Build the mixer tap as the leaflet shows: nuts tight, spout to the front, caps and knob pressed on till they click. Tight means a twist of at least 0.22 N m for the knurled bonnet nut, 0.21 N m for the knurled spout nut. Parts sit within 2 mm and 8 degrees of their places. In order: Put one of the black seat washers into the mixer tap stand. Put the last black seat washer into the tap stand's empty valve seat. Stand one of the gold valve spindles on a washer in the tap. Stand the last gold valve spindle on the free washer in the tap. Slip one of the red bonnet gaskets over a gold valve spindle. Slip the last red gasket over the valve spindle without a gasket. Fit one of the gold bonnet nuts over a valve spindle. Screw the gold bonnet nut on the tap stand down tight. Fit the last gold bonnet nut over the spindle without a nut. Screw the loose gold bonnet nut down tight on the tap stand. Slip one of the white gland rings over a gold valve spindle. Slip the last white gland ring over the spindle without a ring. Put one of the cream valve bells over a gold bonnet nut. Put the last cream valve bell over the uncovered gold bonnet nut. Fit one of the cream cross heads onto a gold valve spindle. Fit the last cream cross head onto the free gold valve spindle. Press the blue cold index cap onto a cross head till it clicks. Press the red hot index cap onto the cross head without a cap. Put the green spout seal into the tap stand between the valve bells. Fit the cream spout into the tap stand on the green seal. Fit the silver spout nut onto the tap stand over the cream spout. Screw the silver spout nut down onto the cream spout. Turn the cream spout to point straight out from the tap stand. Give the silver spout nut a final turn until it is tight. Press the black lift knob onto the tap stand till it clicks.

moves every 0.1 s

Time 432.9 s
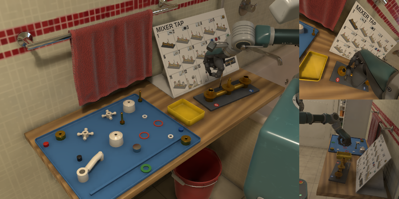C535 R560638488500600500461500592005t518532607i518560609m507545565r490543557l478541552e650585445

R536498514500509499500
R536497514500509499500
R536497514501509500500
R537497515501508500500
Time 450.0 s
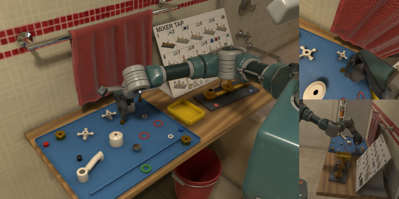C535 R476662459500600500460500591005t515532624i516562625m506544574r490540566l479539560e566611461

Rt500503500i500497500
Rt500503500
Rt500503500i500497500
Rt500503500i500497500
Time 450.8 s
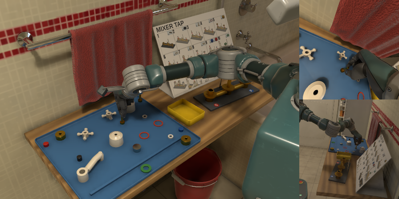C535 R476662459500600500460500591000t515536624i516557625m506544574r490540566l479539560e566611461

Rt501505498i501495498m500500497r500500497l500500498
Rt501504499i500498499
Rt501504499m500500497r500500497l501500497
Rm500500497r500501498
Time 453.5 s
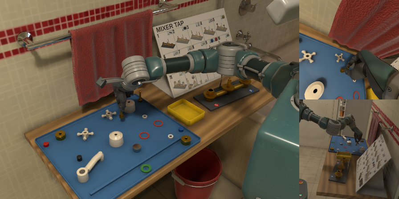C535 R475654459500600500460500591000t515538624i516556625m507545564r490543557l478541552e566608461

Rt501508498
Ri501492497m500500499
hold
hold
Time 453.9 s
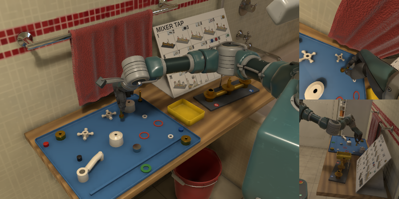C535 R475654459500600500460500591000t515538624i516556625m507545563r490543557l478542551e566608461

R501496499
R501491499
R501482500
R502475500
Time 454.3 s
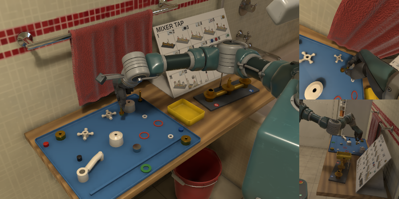C535 R476650459500600500460500591000t515538624i516556625m507545563r490543557l478542551e566607462

R508471502
R517473503500501500500
R530480506500502500500
R540487509500503499500
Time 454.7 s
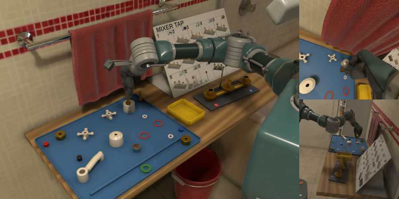C535 R484640461499600500461500592000t515538624i516556625m507545563r490543557l478542551e571602464

R546492510500504499500
R546492510500504500500
R546493510500504500500
R546493511500503500500
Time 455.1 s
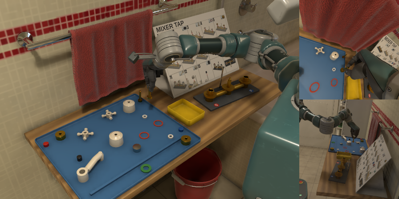C535 R503637466499600500466500594000t515538624i516556625m507545563r490543557l478542551e589600467

R545493512500503499500
R544492512500504499500
R543492511500504499500
R543494511500503500500
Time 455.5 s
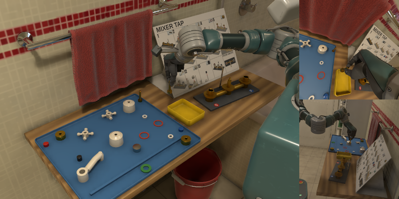C535 R521635471500600500471500596000t515538624i516556625m507545563r490543557l478542551e607597466

R544496513500503500500
R545497516500504500500
R545498519500504499500
R544498520500503499500t502509497i501494498r500501499
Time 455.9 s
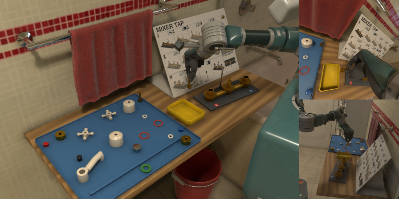C535 R539634479500600500476500597000t515538624i516556625m507545563r490543557l478542551e626593460

R544498519500503500500
R544497518500503500500
R543498518500504500500
R542498518500504500500
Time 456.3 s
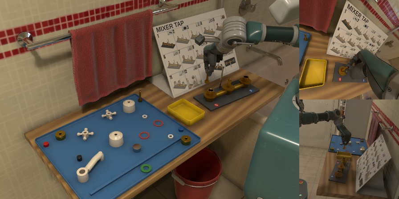C535 R557633487500600500480500598000t516539624i516557625m507545563r490543556l478542551e643587450

R543498518500504500500
R544498518501503500500
R544498518501503500500
R544498517500503500500
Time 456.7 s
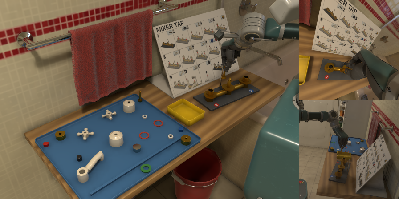C535 R575633495500600500485500599000t516539624i516557625m507545563r490543556l478542551e655582439

R543497517500504500500e521493474
R541497518500504500500
R538499523501503500500
R536503528500503499500
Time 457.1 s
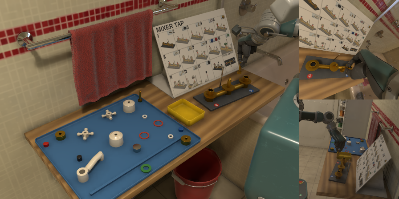C535 R591633503500600500489500599000t516539624i516557625m507545563r490543556l478542551e662579430

R531506534
R527508536500502500500e497504505
R523511534501502500500e495506508
R519513528501502500500e495505508
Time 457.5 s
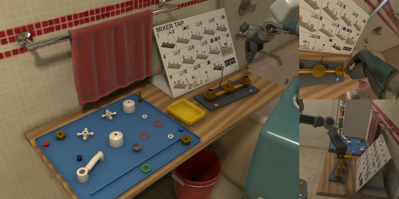C535 R602637518500600500492500600000t516539624i516557625m507545563r490543556l478542551e661580431

R512518517
R505521506
R500518500
R499511499
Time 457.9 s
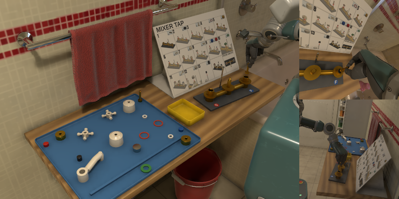C535 R604644521500600500493500600000t516539624i516557625m507545563r490543556l478542551e660580433

R499505499
hold
hold
Rt500507498i501492498
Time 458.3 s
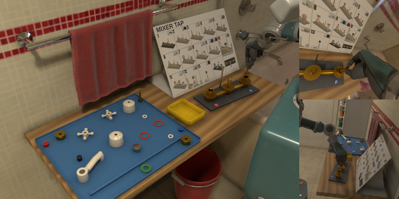C535 R604645521500600500493500600000t516539624i516557625m507545563r490543556l478542551e659580433

hold
hold
hold
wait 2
R500501499
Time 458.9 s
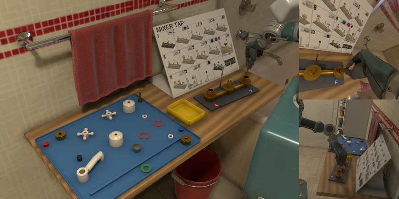C535 R604645521500600500493500600000t515538624i516556626m507545563r490543556l478542551e659580433

R500502498501500501500
R501503498503500502500
R501504497504500502500
R501504497504500501500
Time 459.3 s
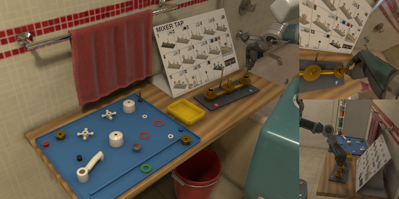C535 R605647521498600504493496600000t515538624i516556626m507545563r490543556l478542551e660580432

R501503498
R501501499501500501500
hold
hold
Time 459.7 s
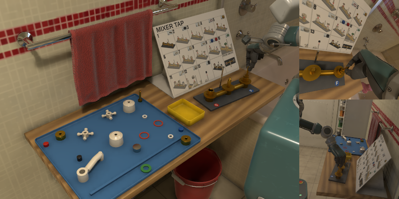C535 R605648521497600506493494600000t515538624i516556626m507545563r490543556l478542551e661580431

hold
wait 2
R498499499
hold
hold
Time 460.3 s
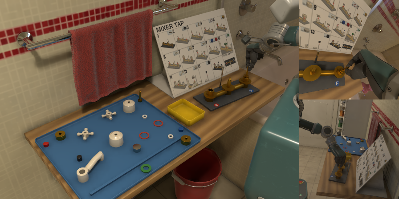C535 R605647521497600506493494600000t515538624i516556626m507545563r490543556l478542551e661580432

hold
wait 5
R500501498
hold
R499502499t502508497
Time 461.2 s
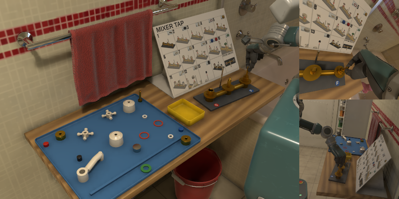C535 R605648521497600506493494600000t515538624i516556626m507545563r490543556l478542551e661580431

R499502499
R499502499
R500502499
R500503499
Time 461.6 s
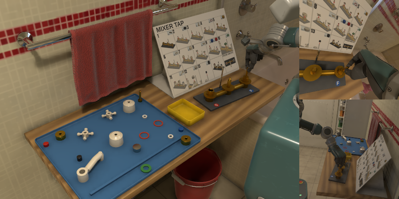C535 R605649521497600506493494600000t516538624i516556626m507545563r490543556l478542551e661580432

R500503499
R499503499
R499503499
hold
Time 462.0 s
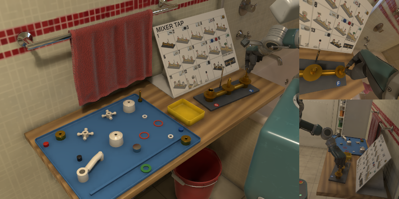C535 R604650521497600506493494600000t516539624i516556626m507545563r490543556l478542551e660580432

hold
hold
hold
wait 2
Rt500507498i501492497
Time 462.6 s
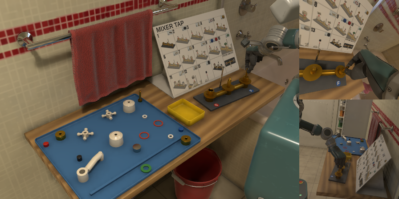C535 R605650521497600506493494600000t516539624i516556626m507545563r490543556l478542551e660580432

hold
Rt500504499i501496498
Rt500501500i500500501
Rt501500500i500501501
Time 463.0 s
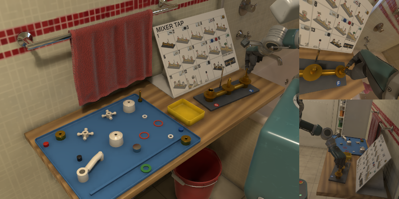C535 R605651521497600506493494600000t515539624i516557626m507545563r490543556l478542551e660580432

Rt501499500i500502500
Rt500497500i499503499
Rt500496500i499504500
Rt500493500i499507500m500498503r500498503l501498502
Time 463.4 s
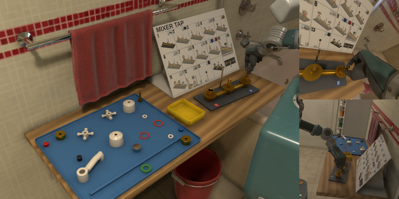C535 R604651521497600506493494600002t516535624i516560626m507545563r490543556l478542551e660580432

Rt499493500m500498505r500499503l500499503
Rm500499507r500498506l501498505
Rr500499504l500500504
Rl500500502
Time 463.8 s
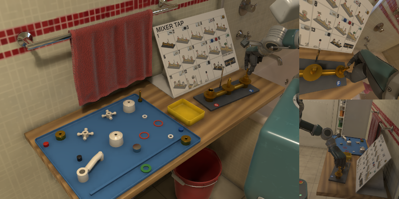C535 R604651521497600506493494600010t515529624i515565626m507543570r490541562l478540556e660580432

Rm499500502r500500502l500500502
Rm499500502r500500502
Rm500500502r500500502
Rm500500502r500500502l501500501
Rm500500502
Rl500500501
Rm500501501r500499501l500499501
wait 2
R500496499
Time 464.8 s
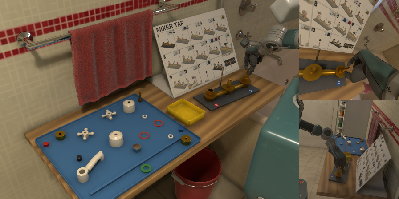C535 R605651521497600506493494600010t515529624i515565626m506544574r490540566l478539559e660580432

R500490499
R500482498e502502497
R498475498
R495471495
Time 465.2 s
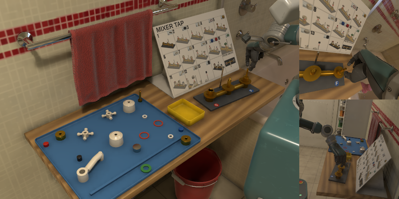C535 R605644521497600506493494600010t515529624i515565626m506544574r490540566l478539559e661580431

R491471492500501500500
R483478484499502501500
R474486477499502502500
R468493472498502502500e498504504
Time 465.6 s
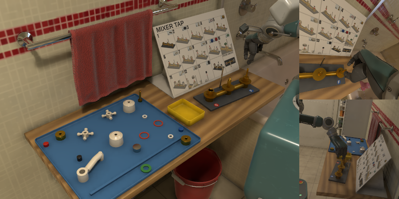C535 R598635515496600505495495600010t515529624i515565626m506544574r490540566l478539559e662579430

R466495471498502502500
R465496470498502502500
R465496469498502502500
R466497469498502503500
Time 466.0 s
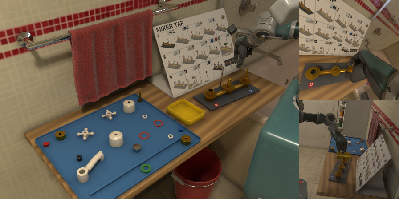C535 R584634503493600503498497600010t515529624i515565626m506544574r490540566l479539559e660580433

R466497471498503503500
R465499474498503503500
R463501477499504502500
R461503484500505503500
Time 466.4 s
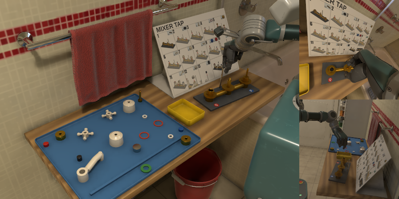C535 R570633493489599501503499600010t515529624i515565626m506544574r490540566l478539559e654583440

R460504489500506503500
R461506493500506504500
R461507493500507504500
R461507493501507504500
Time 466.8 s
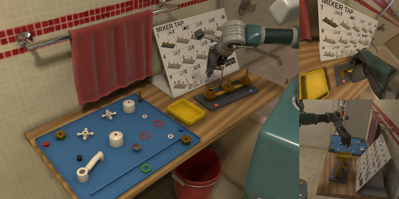C535 R554636489484599503512499599010t515529624i515565626m506544574r490540566l478539559e641588452

R460507493501507503500e462514523
R460507493501507503500e461512522
R459507493501507504500e459511519
R460506493501507504500
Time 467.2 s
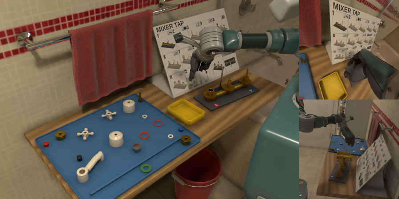C535 R537639487480598506522499598010t515529624i515565626m506544574r490540566l478539559e625594461

R461506493501507504500
R461507494501507504500
R462508494501507503500
R462508493501507503500
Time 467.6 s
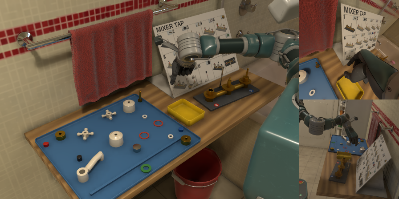C535 R521642485476597509531500595010t515529624i515565626m506544574r490540566l478539559e607599466

R462509494501507504500
R463511499501506503500
R466515505501505502500
R469519511501503502500
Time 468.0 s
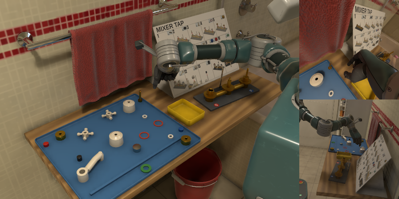C535 R506647485473596512540500592010t515529624i515565626m506544574r490540566l479539559e591604466

R473522515
R479521515
R484518513
R489512509
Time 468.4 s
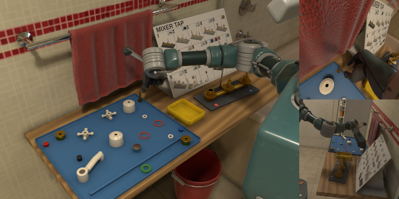C535 R496655492472595512541500591010t515529624i515565626m506544574r490540566l479539559e583608465

R492507505
R496503502
hold
hold
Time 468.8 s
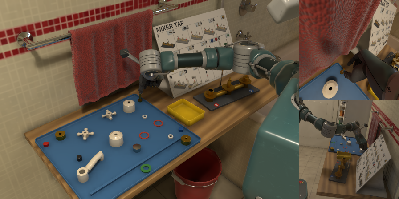C535 R494658494472595513540500591010t515529624i515565626m506544574r490540566l479539559e581609465

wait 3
R501499498
hold
hold
R501499499
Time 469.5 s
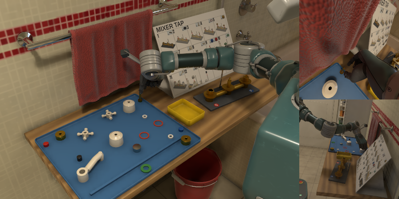C535 R494658493472595513541500591010t515529624i515565626m506544574r490540566l479539559e581609465

hold
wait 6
R499500498
R498502499
R497504499
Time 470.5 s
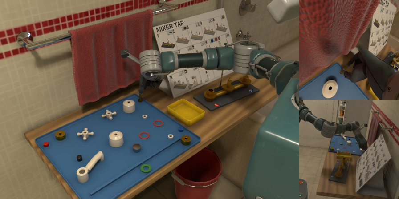C535 R494658493472595513540500591010t515529624i515565626m506544574r490540566l479539559e581609465

R496506500
R496507500
R496506499
R497505499
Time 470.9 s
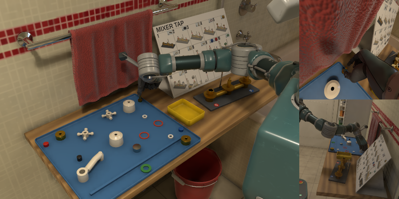C535 R492661494472595513541500591010t515529624i515565626m506544574r490540566l479539559e579610464

R497503499
R498502500
hold
hold
